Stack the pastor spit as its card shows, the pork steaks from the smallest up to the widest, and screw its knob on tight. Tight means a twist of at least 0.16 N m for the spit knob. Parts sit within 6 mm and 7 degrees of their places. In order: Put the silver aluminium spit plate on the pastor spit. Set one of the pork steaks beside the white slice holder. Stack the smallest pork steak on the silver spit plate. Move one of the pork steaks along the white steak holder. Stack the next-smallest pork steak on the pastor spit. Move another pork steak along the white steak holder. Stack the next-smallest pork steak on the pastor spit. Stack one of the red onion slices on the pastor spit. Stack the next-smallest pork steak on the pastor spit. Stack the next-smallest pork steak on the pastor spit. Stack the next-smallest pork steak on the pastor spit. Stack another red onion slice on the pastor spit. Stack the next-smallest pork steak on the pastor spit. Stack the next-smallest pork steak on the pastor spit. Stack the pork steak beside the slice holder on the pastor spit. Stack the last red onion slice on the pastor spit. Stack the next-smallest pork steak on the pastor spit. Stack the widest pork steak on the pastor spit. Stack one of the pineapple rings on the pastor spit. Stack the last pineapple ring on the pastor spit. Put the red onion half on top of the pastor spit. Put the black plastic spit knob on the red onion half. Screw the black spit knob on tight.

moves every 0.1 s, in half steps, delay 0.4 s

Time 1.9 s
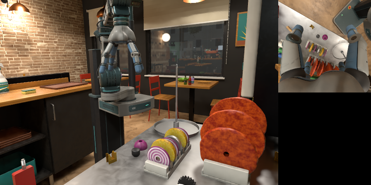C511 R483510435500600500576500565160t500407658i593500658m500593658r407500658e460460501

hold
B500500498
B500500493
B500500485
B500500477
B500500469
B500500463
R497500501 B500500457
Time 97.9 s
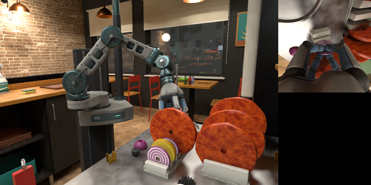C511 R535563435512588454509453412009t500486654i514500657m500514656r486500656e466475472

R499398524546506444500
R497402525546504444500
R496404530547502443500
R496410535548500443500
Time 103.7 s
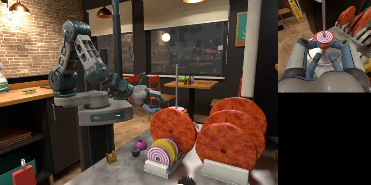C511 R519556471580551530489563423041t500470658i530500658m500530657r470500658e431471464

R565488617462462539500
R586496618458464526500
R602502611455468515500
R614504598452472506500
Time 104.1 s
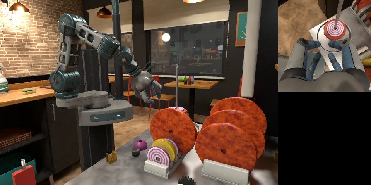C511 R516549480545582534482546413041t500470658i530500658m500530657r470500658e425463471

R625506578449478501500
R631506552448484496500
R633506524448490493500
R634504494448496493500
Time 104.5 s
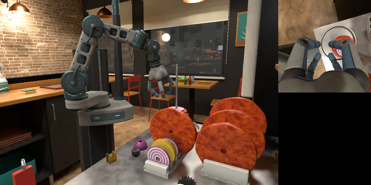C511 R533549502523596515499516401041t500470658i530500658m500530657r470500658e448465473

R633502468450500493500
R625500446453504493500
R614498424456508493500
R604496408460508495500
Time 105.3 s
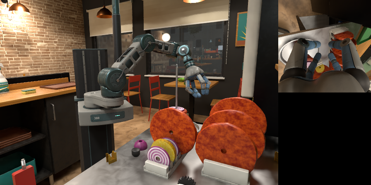C511 R585551496525586455506452412041t500470658i530500658m500530657r470500658e506482505

R525516469
R511510489497500497500
hold
hold
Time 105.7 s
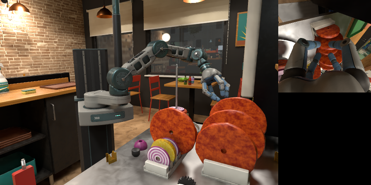C511 R601551476523577440501438421041t500470658i530500658m500530657r470500658e524489510

R501498501
hold
R506508497
R514522489
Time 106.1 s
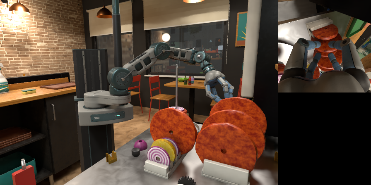C511 R603553474523576439500437422041t500470658i530500658m500530657r470500658e527492509

R522536483
R525542480
R525542483
R524540484
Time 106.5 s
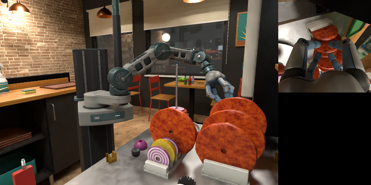C511 R604554474523575439500437422041t500470658i530500658m500530657r470500658e527493509

R521536487
R517530489
R513520493
hold
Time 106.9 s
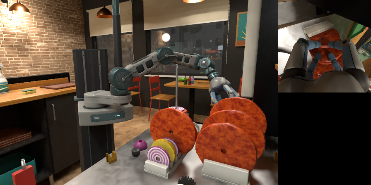C511 R609563470523576439500437422041t500470658i530500658m500530657r470500658e532499508

hold
hold
hold
Rt500505500i495500500m500496500r506500500
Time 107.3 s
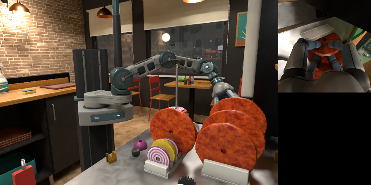C511 R613568468523575439500437422041t500470658i530500658m500530657r470500658e535504508

hold
Rt500505500i495500500m500496500r506500500
Rt500505500i495500500m500496501r506500500
Rt500500499i499500500m500496501r501500500
Rt500502499i497500499m500499499r503500498
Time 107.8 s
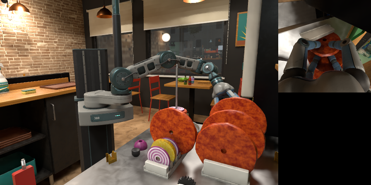C511 R613568468523575439500437422039t500471658i529500658m500529657r471500658e535504508

R499496499t500513493i480500490m500482490r521500489
R496472501t500525487i464500478m500466478r537500477
R492444506t500531481i456500467m500457469r545500467
R486422509501500496500m500459470
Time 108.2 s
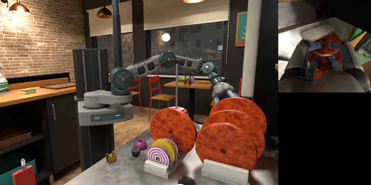C511 R613568468523575439500437422032t500475658i525500658m500525658r475500659e535504508

R480416514501498490500t500529482
R473420527510494479500m500461471
R468426547519488466500t500527483r541500469e392414450
R452418557531486457500e359404432
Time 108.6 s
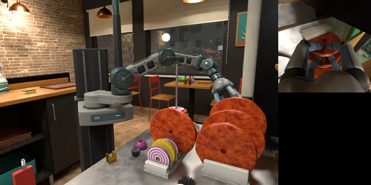C511 R612561470524576440501438422024t500479656i522500657m500521656r479500657e534501508

R440406561541484453500e337406418
R428398559550482451500e328414410
R420396550555482453500
R411396539558484458500
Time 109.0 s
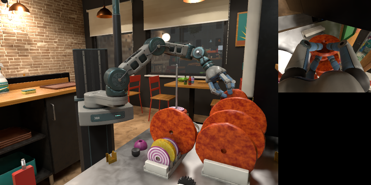C511 R607545476542575449495446416022t500480656i521500656m500520655r480500656e519486502

R404398526560486461500
R396404515562488463500i459499468m500463473
R385412505562488463500
R377424491562492465500
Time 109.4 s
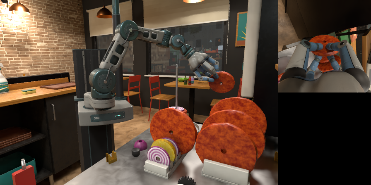C511 R593524488571568481493480402021t500480655i521500656m500520655r481500656e485469484

R371438477562494468500
R368458466559496468500
R368478455555498473500t500526484i459499468r540499470
R378504450548500477500
